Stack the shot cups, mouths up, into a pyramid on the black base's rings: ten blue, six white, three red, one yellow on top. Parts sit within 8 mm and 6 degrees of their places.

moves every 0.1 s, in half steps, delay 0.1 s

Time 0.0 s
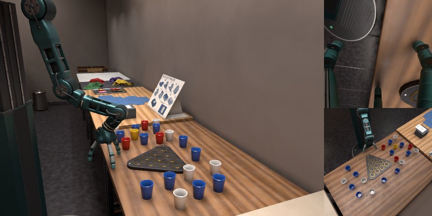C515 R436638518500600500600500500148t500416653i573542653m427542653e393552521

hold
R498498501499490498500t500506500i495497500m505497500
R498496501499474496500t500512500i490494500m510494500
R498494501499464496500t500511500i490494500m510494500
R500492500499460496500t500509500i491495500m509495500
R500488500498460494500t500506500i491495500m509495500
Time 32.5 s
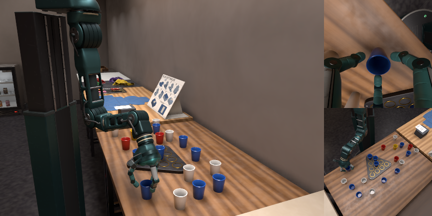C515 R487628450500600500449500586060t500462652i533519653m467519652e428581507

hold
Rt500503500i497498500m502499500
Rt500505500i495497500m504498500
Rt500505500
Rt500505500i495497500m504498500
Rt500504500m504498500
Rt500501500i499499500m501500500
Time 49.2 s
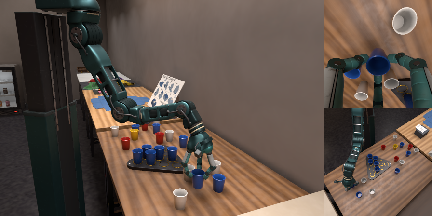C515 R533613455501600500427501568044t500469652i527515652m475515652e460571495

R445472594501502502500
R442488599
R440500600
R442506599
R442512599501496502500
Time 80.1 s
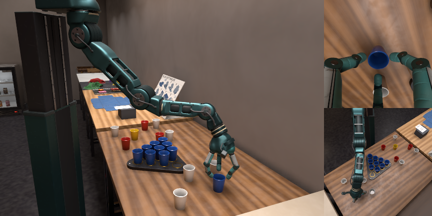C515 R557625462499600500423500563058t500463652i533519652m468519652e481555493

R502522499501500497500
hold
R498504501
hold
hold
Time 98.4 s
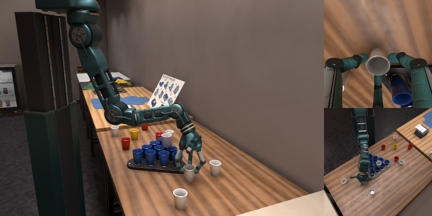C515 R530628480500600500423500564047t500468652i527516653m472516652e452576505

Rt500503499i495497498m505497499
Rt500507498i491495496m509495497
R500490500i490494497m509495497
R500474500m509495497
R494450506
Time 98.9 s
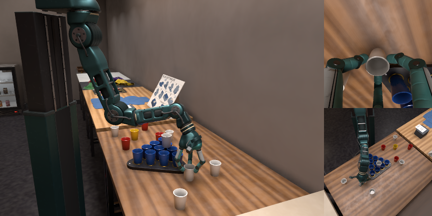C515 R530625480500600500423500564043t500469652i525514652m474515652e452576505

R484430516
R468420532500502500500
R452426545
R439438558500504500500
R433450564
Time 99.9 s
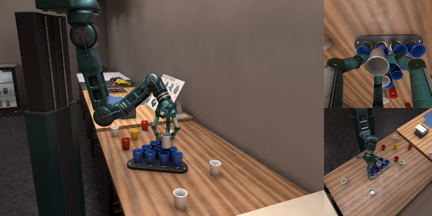C515 R502600506501600500424501565043t500469652i525514652m474515652e435581512

R461528536
R482530516
R494518506
hold
hold
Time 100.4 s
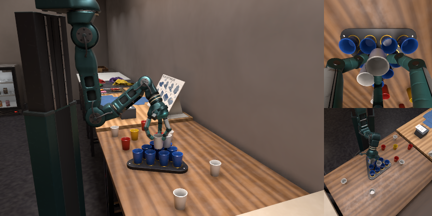C515 R497605511500600500423500563043t500469652i525514652m474515652e427581512

hold
R500512500
R499524498
R497524499
R497514499
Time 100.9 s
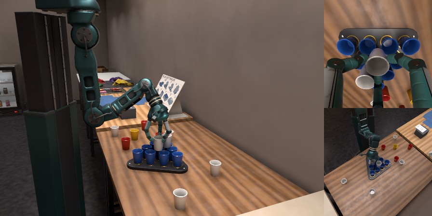C515 R497609511500600500423500563043t500469652i525514652m474515652e425581512

R500506500
hold
hold
Rt500503499i496497499m504498499
Rt500501500i499500500m501500500
Rt500499500i501500500m499500500
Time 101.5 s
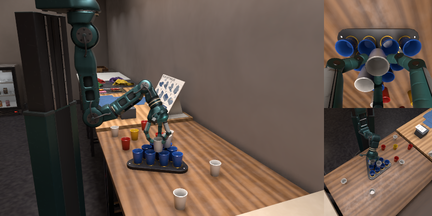C515 R497609511500600500423500563047t500467652i527515652m472516652e425581511

Rt500498500i501501500m499501500
Rt500497500i502501500m498501500
Rm498501500
Rt500499500
Ri503502500m498501500
R500498500t500499500m498501500
R500494500
R500486500
R500474500
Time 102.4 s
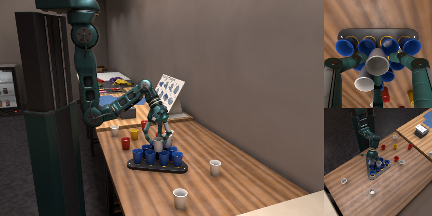C515 R497608511500600500423500563054t500465652i530518652m469518652e425581512

R506454498
R517432494
R542434486501502502500
R572458476
R593490469500502500500
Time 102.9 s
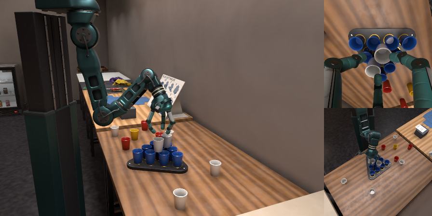C515 R505595508500600500423500564054t500464652i531518652m469518652e441579513

R599516467500502500500
R597532468
R593540469
R594546471
R594550471
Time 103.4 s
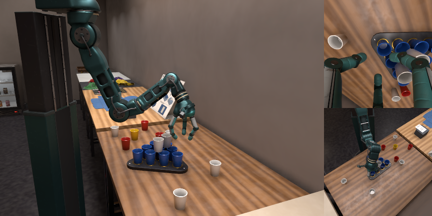C515 R529602500499600500424499565054t500464652i531518652m469518652e457574511

R594550471
R591552470
R587552471499498496500
R584554472
R573550478
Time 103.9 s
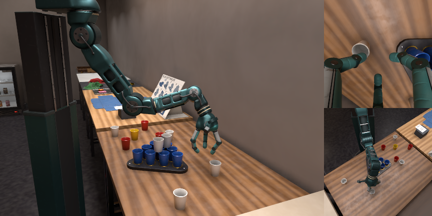C515 R552615493499600500423499564054t500464652i531518652m469518652e474565508

R554542484
R531530492
hold
R503504501
hold
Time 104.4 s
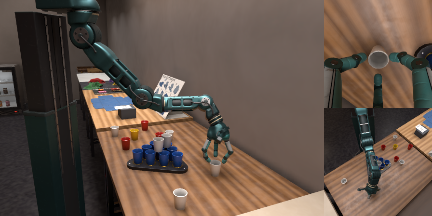C515 R560621490500600500423500564054t500464652i531518652m469518652e481559507

R500502500500498500500
hold
R500500500
hold
R498508501t500497500i503502500m497502500
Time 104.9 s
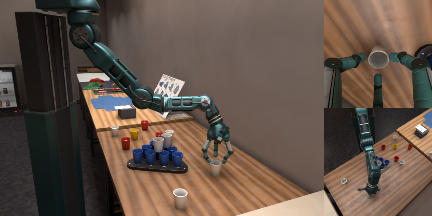C515 R560622490500600500423500563054t500464652i531518652m469518652e480559507

R498524501
R500530500
R503526501
R502516499
R498508501
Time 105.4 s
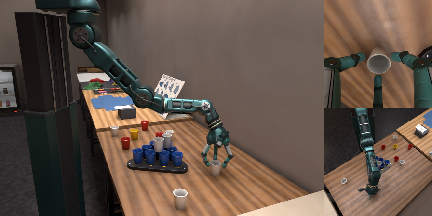C515 R560627491500600500423500563061t500462652i534519652m466519652e481558507

hold
hold
R500500500
Rt500504500i496498500m504498500
hold
Rt500504500i496498500m504498500
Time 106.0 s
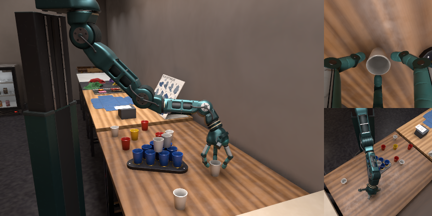C515 R560628491500600500423500563057t500463652i532519652m468519652e481558507

R500500500t500504500i496498500m504498500
Rt500504500i496498500m504498500
Rt500504500m504498500
Ri496497499m504498499
Rt500505498i492495497m507496497
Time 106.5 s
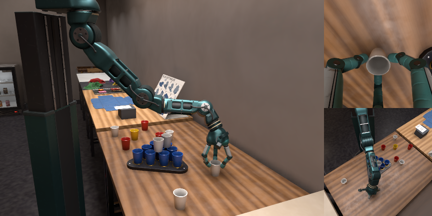C515 R560628491500600500423500563046t500469652i528516653m473515652e481558507

Rt500506498i490494496m508495497
Rt500508497i490494496m509495497
R498490501t500507498i490494497
R498474501
R481458506
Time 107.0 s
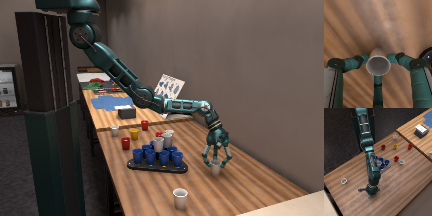C515 R560626491500600500423500564043t500470652i527515652m475515651e481559507

R455448517500502500500
R429446528
R416444532
R410448534
R410452534
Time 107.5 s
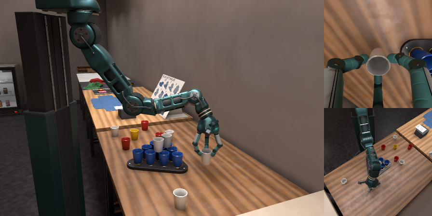C515 R545613496501600500423501564043t500470652i526515652m475515652e465570510

R408454534
R407456537
R406464535
R408476534501498502500
R421494530
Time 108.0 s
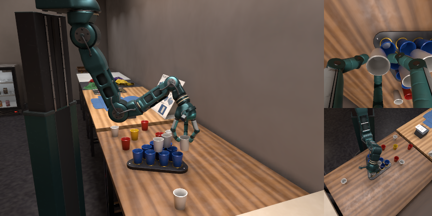C515 R522602505501600500423501564043t500470652i526515652m475515652e448577513

R448516521
R474524511
R491516503
hold
hold
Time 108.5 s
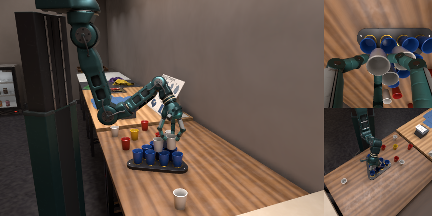C515 R512605509500600500423500563043t500470652i526515652m475515652e441579513

hold
R502512499
R502524499
R502524499
R500514500
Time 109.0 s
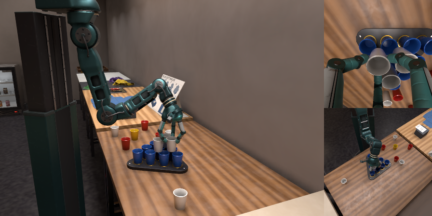C515 R512608508500600500423500563043t500470652i526515652m475515652e440580513

R500506500
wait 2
Rt500504499i495497498m504498499
Rt500501500i499500500m501500500
Rt500499500i501500500m499500500
Rt500498500i501501500m499501500
Rt500498500i502501500m498501500
R500502500t500497500i502501500m498501500
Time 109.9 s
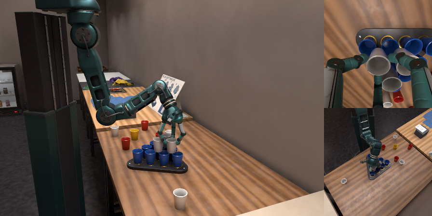C515 R512609508500600500423500563048t500467652i528516652m473516652e439580513

Rt500499500
Rt500499500i502501500m498501500
R500496500t500499500m498501500
R500492500
R500482500
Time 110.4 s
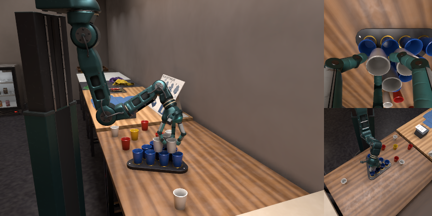C515 R512609508500600500423500563053t500465652i531518653m470517652e440580513

R500470500
R499450492500502500500t500499500
R501430479500506500500m499501500
R503444451501514502500
R505484418501526502500
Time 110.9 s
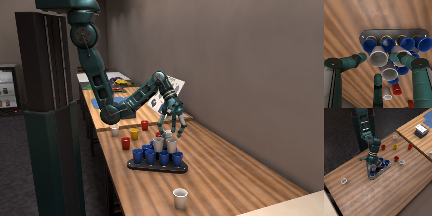C515 R513596504501600500426500567054t500464652i531518653m469518652e446578512

R504530402501530502500
R503558406500528500500
R502568430497520499500
R502564461497512499500
R501546485
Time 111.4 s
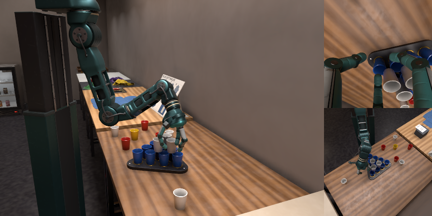C515 R514608484500600500441500581055t500464652i531518653m469518652e444579508

hold
R500506500
hold
hold
R500496500
R500482500e500482500
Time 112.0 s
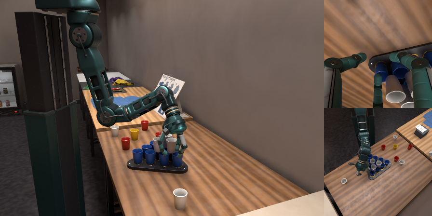C515 R514611484500600500441500581055t500464652i531518653m469518652e443579508

R500466500e500464500
R500452500e502452499
R498446501e504454499
R500448500e504456499
R500454500e502456499
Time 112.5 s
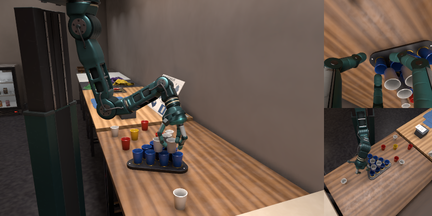C515 R514599484500600500441500581055t500464652i531518653m469518652e443569508

R500458500e502456499
R500464500e498456501
R500480500e496468501
hold
hold
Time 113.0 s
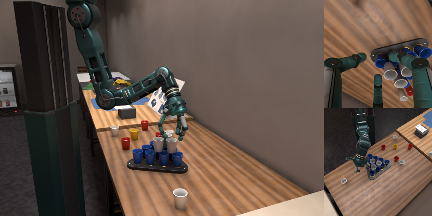C515 R513593484500600500441500581055t500464652i531518653m469518652e443560508

hold
hold
R501506483500502500500t500498500i502501500m499501500
R502518461t500497500i503502500m498501500
R505532433m498501500
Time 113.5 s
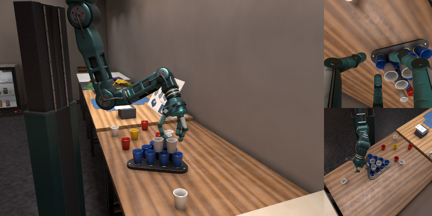C515 R514594480500600500442500581058t500463652i532519653m468518652e443560507

R507542413500502500500
R507548401
R508550396
R508550396499498498500
R506554397
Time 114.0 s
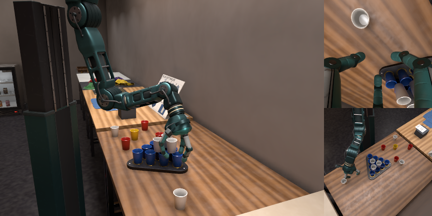C515 R516606456500600501442499582061t500461652i534520653m467519652e447558499

R505558401497496499500
R506560410497496499500
R506556435497496499500
R504546461
R501528483
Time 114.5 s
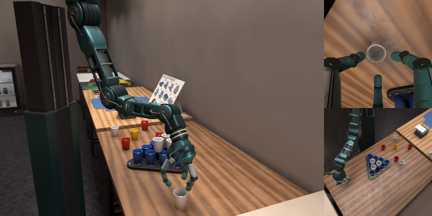C515 R517620437500600501440499580061t500461652i534520653m467519652e453554489

hold
hold
R501500502500500500500
hold
R502500499
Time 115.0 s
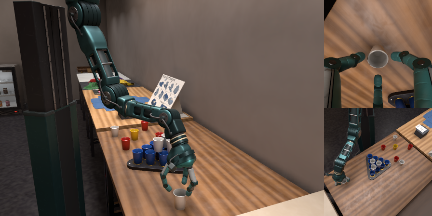C515 R517622436500600500440500580061t500461652i534520653m467519652e454553488

R500502500
R500514500
R500528500
R502528499
R500522500
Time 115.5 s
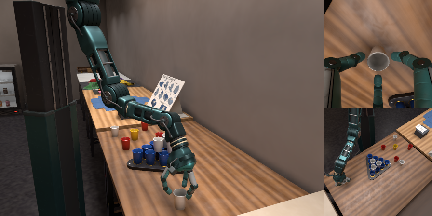C515 R517626436500600500440500580061t500461652i534520653m467519652e455553488

R500512500
hold
hold
hold
Rt500504500i495497500m504498500
hold
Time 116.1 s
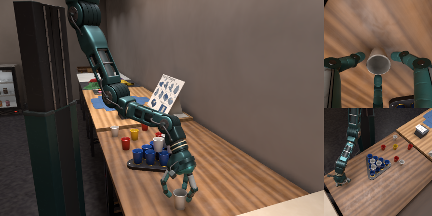C515 R517627436500600500440500580059t500462652i533519653m467519652e455553488

Rt500504500
Rt500504500i495497500m504498500
Rt500504500m504498500
Rt500504500
Ri496498498m503498499
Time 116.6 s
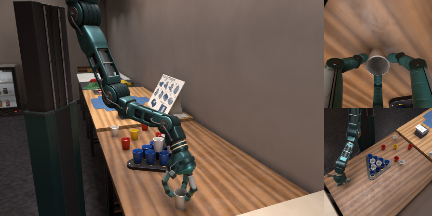C515 R517627436500600500440500580046t500468652i527516653m473516652e455553488

Rt500505499i492495497m507496498
Rt500507498i490494496m509495497
hold
R498490501
R496474501
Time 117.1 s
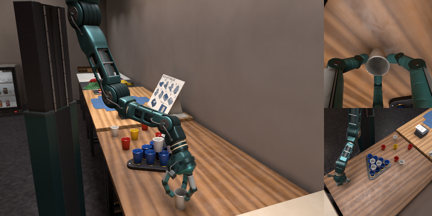C515 R517627436500600500440500580044t500469652i526515652m474515652e455553488

R480462515500502500500i492495497
R456460538500508500500
R435462559500512500500
R427462572500512500500
R429464578501510502500
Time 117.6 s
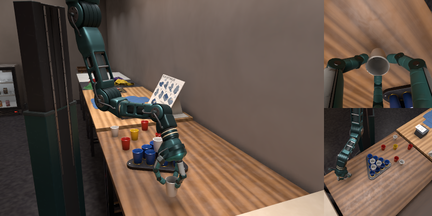C515 R506617446501600500445501584044t500469652i526515652m474515652e441560498

R432466581501508502500
R439468583501506502500
R443470588503504501500
R450470592503500501500
R454470597503496501500
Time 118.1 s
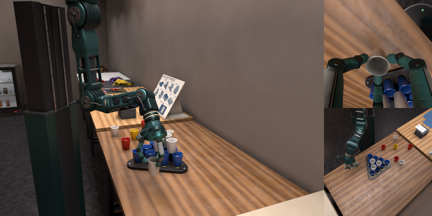C515 R490609468501600500449501586044t500469652i526515652m474515652e422563511

R462472601501492502500
R469474603501486502500
R475476603503480501500
R480478606503474501500
R487486607503470501500
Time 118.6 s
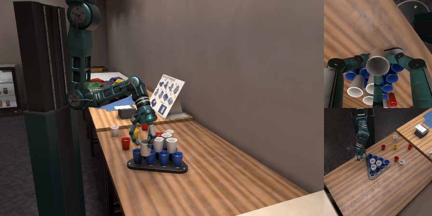C515 R482602494500600499438501578044t500469652i526515652m474515652e408561512

R495496607502468499500
R498508589502472499500
R502522563503478501500
R501524535503488501500
hold
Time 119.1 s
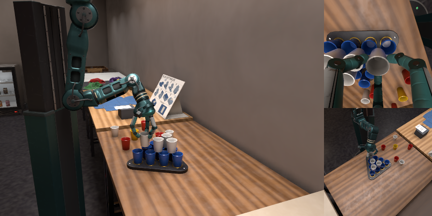C515 R482604513500600500423500564044t500469652i526515652m474515652e406561506

hold
R500500500
hold
R500508500
R500520500
R500526500
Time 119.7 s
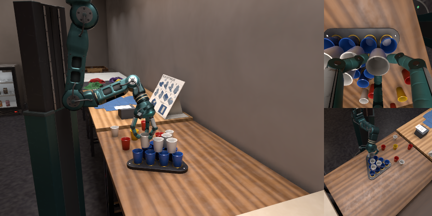C515 R482606513500600500423500564044t500469652i526515652m474515652e406561506

R500520500
hold
R498502501
hold
hold
